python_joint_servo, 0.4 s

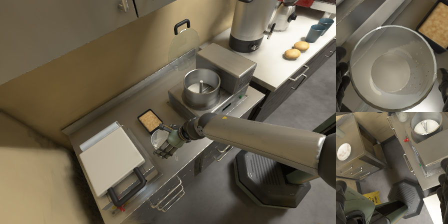R joints 40 94 54 145 -84 68 -113, 235 -239 616, 44 52 -73, 44 -84 -32, 126, tips 0 -75 145, 23 74 147, 0 74 147, -23 74 147. L joints 85 23 -120 67 -27 -16 -146, 781 148 122, 62 -12 -77, -19 -98 -1, 123, tips 0 71 145, 23 -69 147, 0 -69 146, -23 -69 147. Torso joints 917. Camera 645 444 781, 17 -56 -81, -98 -12 -13
right.servo_j([0.695, 1.633, 0.949, 2.525, -1.469, 1.188, -1.965])
right.gripper.move(0.126)
right.move_thumb(0.000, -0.075, 0.145)
right.move_index(0.023, 0.074, 0.147)
right.move_middle(0.000, 0.074, 0.147)
right.move_ring(-0.023, 0.074, 0.147)
left.servo_j([1.486, 0.397, -2.095, 1.170, -0.463, -0.280, -2.549])
left.gripper.move(0.123)
left.move_thumb(0.000, 0.071, 0.145)
left.move_index(0.023, -0.069, 0.147)
left.move_middle(0.000, -0.069, 0.146)
left.move_ring(-0.023, -0.069, 0.147)
torso.move(0.917)

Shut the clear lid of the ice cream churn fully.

right.servo_j([0.692, 1.642, 0.947, 2.516, -1.465, 1.188, -1.968])
left.servo_j([1.661, 0.523, -2.096, 1.468, -0.589, -0.349, -2.443])
left.move_thumb(0.000, 0.071, 0.144)
left.move_ring(-0.023, -0.070, 0.147)
torso.move(0.915)
